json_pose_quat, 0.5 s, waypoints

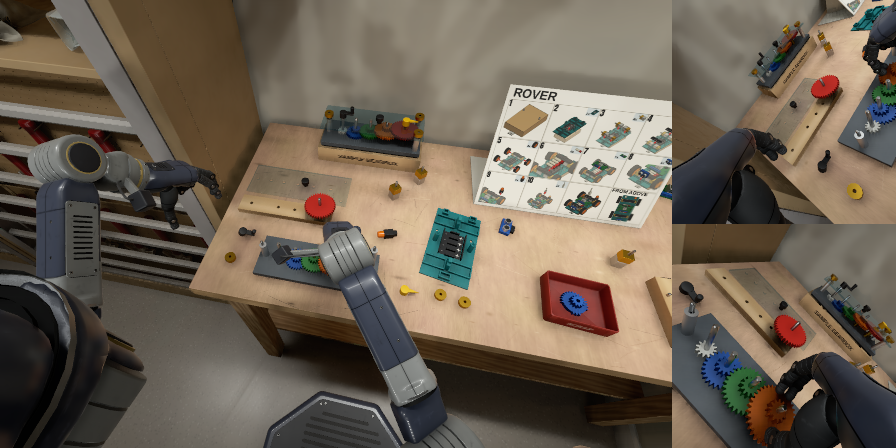R 436 93 66, 0 0 -100, 97 25 0, 38, tips 15 21 124, 24 73 125, 6 74 125, -10 40 66, -21 39 59. L 439 387 163, 0 0 -100, -90 43 0, 90, tips 15 6 124, 24 -99 125, 7 -99 125, -10 -40 66, -21 -39 59. Base. Head 12 55. Camera 103 17 685, 56 12 -82, 21 -98 0
{"right": {"position": [0.436, 0.093, 0.066], "rotation": [0.001, -0.612, -0.791, 0.001], "gripper": 0.038, "thumb": [0.015, 0.021, 0.124], "index": [0.024, 0.073, 0.125], "middle": [0.006, 0.074, 0.125], "ring": [-0.010, 0.040, 0.066], "little": [-0.021, 0.039, 0.059]}, "left": {"position": [0.439, 0.387, 0.163], "rotation": [0.001, -0.536, 0.844, 0.001], "gripper": 0.090, "thumb": [0.015, 0.006, 0.124], "index": [0.024, -0.099, 0.125], "middle": [0.007, -0.099, 0.125], "ring": [-0.010, -0.040, 0.066], "little": [-0.021, -0.039, 0.059]}, "base": [0.000, 0.000, 0.000], "head": [0.209, 0.961]}

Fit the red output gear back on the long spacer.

{"right": {"position": [0.434, 0.086, 0.101], "rotation": [0.001, -0.610, -0.792, 0.001], "index": [0.023, 0.073, 0.125]}, "left": {"thumb": [0.015, 0.005, 0.124], "index": [0.024, -0.100, 0.125], "middle": [0.007, -0.100, 0.125], "little": [-0.022, -0.039, 0.059]}, "head": [0.208, 0.959]}
